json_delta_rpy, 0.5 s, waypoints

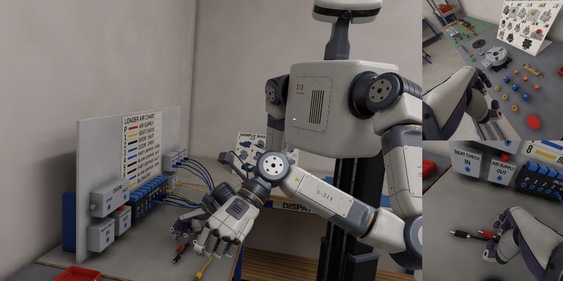R 412 -233 26, 28 23 -93, 63 -78 0, 18, tips 17 24 106, 17 70 107, 6 44 74, -10 40 66, -22 39 59. L 524 197 228, 20 -29 -93, -82 -57 0, 18, tips 17 -24 106, 17 -70 107, 6 -44 74, -10 -40 66, -22 -39 60. Base. Camera 804 788 574, -41 -90 -16, -91 41 7

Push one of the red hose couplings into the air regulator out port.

{"right": {"position": {"x": 0.8, "y": -17.9, "z": -30.0}, "rotation": {"roll": 8.0, "pitch": 6.8, "yaw": 3.7}, "grip": 0.10, "thumb": {"thumb_x": 0.1, "thumb_y": 5.6, "thumb_z": 0.1}, "index": {"index_x": 0.0, "index_y": -6.1, "index_z": 0.1}, "middle": {"middle_x": -0.2, "middle_y": -0.6, "middle_z": 0.5}, "ring": {"ring_x": -0.1, "ring_y": 0.1, "ring_z": -0.7}, "little": {"little_x": 0.2, "little_y": 0.0, "little_z": 0.0}}, "left": {"position": {"x": -0.7, "y": -0.5, "z": -0.7}, "rotation": {"roll": -0.2, "pitch": 0.2, "yaw": 0.5}, "thumb": {"thumb_x": 0.0, "thumb_y": 0.9, "thumb_z": 0.0}, "middle": {"middle_x": -0.3, "middle_y": -0.2, "middle_z": -0.4}, "ring": {"ring_x": -0.1, "ring_y": -0.2, "ring_z": -0.4}, "little": {"little_x": 0.2, "little_y": 0.1, "little_z": 0.0}}}
